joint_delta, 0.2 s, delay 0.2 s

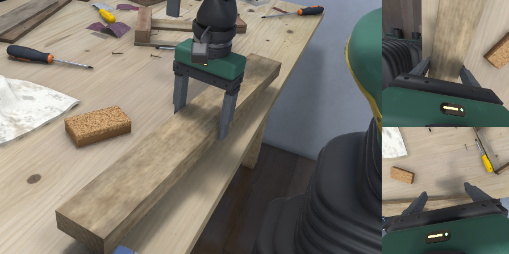R joints -22 35 -7 87 5 58 14, 529 -56 209, 0 0 -100, 0 -100 0, 110. L joints -21 37 -9 123 15 21 82, 409 117 57, 0 0 -100, 99 -14 0, 80. Torso joints 630. Camera 234 700 470, 26 -78 -57, -92 -38 10

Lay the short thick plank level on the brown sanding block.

R500499500503500498500500 L491475490504494522505483
